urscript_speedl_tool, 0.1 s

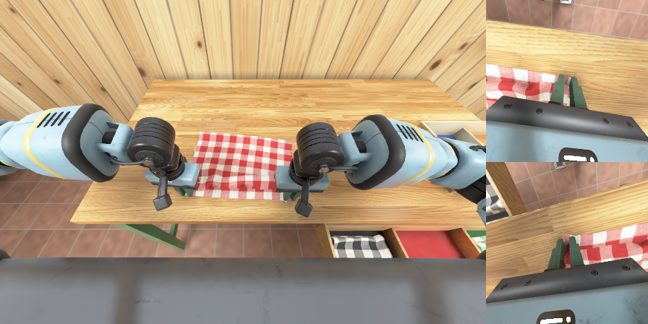R 133 431 184, 0 100 0, -100 0 1, 11. L -162 430 197, 0 100 0, -99 0 11, 12. Base. Head 0 55. Camera 1244, 0 82 57, 100 0 0

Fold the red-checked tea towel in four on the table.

speedl(in_tool([0.000, 0.005, 0.000, -0.01, -0.02, -0.01]), a=5) # right
rq_move(237) # right
speedl(in_tool([0.001, -0.011, -0.001, -0.04, -0.03, 0.00]), a=5) # left
rq_move(235) # left
set_base([0.000, 0.000, 0.00])
set_head([0.00, 0.00])
